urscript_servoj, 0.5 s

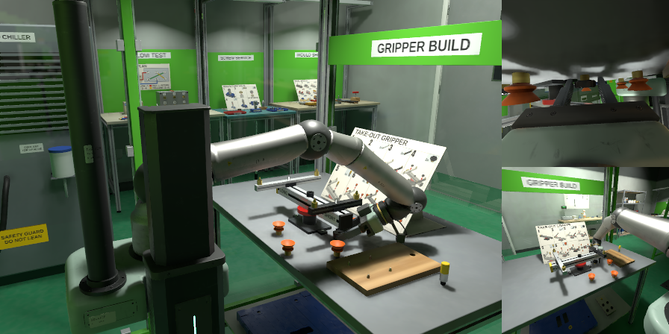R joints 99 73 -3 55 25 107 20, 27 -520 20, 51 68 -53, -80 61 0, 47. Torso joints 521. Base. Camera -831 186 518, 87 -42 -26, -44 -90 -1
servoj([1.7341, 1.2731, -0.0547, 0.9524, 0.4450, 1.8682, 0.3570])
rq_move(147)
set_torso([0.521])
set_base([0.000, 0.000, 0.0000])

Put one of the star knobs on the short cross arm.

servoj([1.7582, 1.2848, -0.0557, 0.9106, 0.4740, 1.8865, 0.3928])
rq_move(202)
